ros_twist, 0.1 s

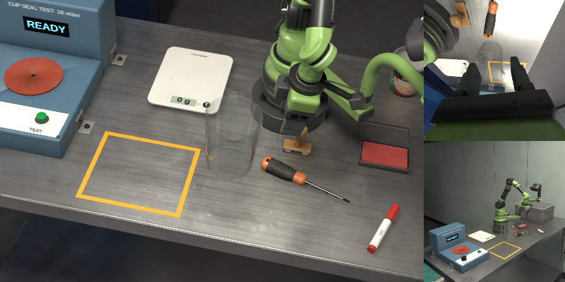R 168 188 211, 1 -19 -98, 60 79 -15, 54. Camera 869 899 1125, -41 -57 -71, -84 55 5

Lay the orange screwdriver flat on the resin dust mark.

twist: {linear: {x: -0.042, y: 0.000, z: -0.186}, angular: {x: -0.28, y: -0.15, z: -0.68}}
gripper: {position: 0.054}
